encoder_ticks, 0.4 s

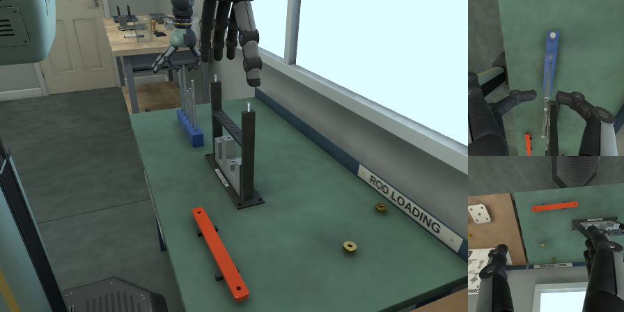R joints 160 62 -144 126 -84 29 51, 396 -365 440, 0 0 -100, 0 100 0, 126, tips 0 -75 145, 23 74 147, 0 74 147, -23 74 147. L joints 113 54 -130 108 -68 9 -39, 472 337 236, -7 0 -100, 100 0 -7, 28, tips 0 24 129, 23 -102 129, 0 -22 131, -23 -102 129. Torso joints 856. Base. Camera 213 -847 570, 31 81 -49, 93 -36 -1
3869,2749,412,3483,1092,2379,2633,126,0,-75,145,23,74,147,0,74,147,-23,74,147,3328,2659,572,3280,1271,2148,1602,28,0,24,129,23,-102,129,0,-22,131,-23,-102,129,856,0,0,2048

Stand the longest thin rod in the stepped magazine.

3870,2749,412,3484,1092,2379,2634,126,0,-75,145,23,74,147,0,74,147,-23,74,147,3331,2661,572,3282,1269,2149,1602,28,0,24,129,23,-102,129,0,-22,131,-23,-102,129,856,0,0,2048
